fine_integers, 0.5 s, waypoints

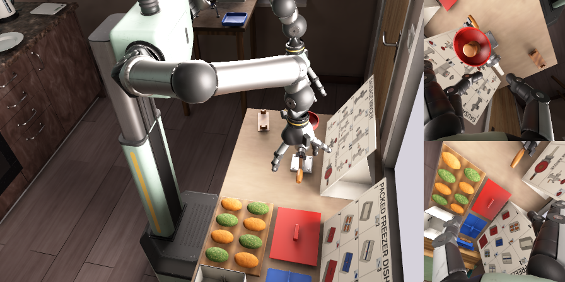R 555 -261 289, -1 -1 -100, 80 60 -1, 123, tips 0 -71 145, 23 99 132, 0 69 147, -23 102 129. L 526 45 332, 7 -5 -100, -78 62 -8, 42, tips 0 31 144, 23 -102 129, 0 -29 146, -23 -102 129. Base. Camera 613 -1110 1154, -26 69 -67, 96 25 -11
55483,-26054,28861,-13970,-28105,189,12256,0,-7088,14504,2303,9938,13205,0,6938,14703,-2303,10226,12935,52556,4469,33180,-13451,27922,-1099,4215,0,3052,14441,2303,-10243,12911,0,-2933,14609,-2303,-10239,12907,0,0,0

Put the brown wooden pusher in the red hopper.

55560,-26146,28782,-13971,-28101,201,12230,0,-7031,14511,2303,10179,13001,0,6929,14711,-2303,10232,12928,52096,5282,33400,-13465,27953,-1002,4227,0,3007,14428,2303,-10213,12920,0,-3056,14600,-2303,-10246,12899,-2,-1,6
